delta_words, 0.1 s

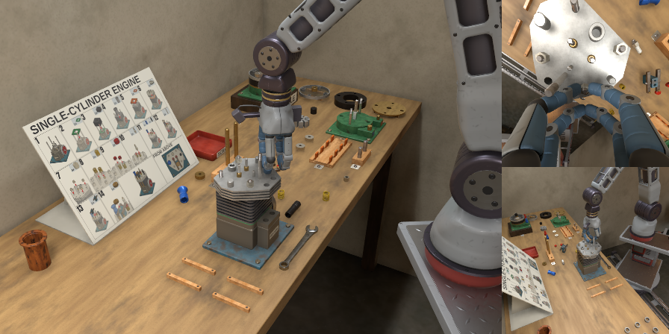R 51 576 962, 0 100 0, -18 0 98, 8, tips 18 -12 145, 18 11 145, -18 5 143, -18 -6 143. Base. Camera 761, 0 52 86, 100 0 0

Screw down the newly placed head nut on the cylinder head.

R right 1 up 1 near 4 cw 12 close 8t500514493i500480490m500485492r500516492 B500500500
